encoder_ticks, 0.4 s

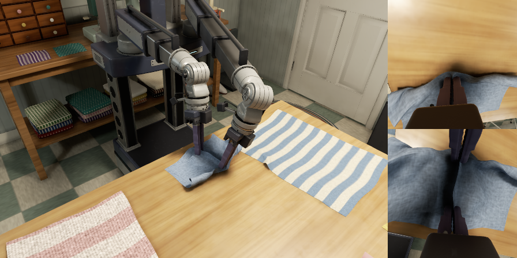R joints 8 65 72 -6 -74 -22, 642 -278 818, 25 -14 -96, 24 -95 20, 2. L joints -27 204 209 17 -93 40, 733 -258 819, -17 -24 -96, 23 -95 20, 3. Torso joints 557. Camera 1182 -718 1417, -63 49 -60, 61 79 1
2139,65,72,1979,1201,1792,2,1740,204,209,2242,995,2501,3,557

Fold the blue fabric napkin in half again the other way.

2035,47,54,1570,1293,1888,0,1801,166,170,2556,1215,2355,0,557
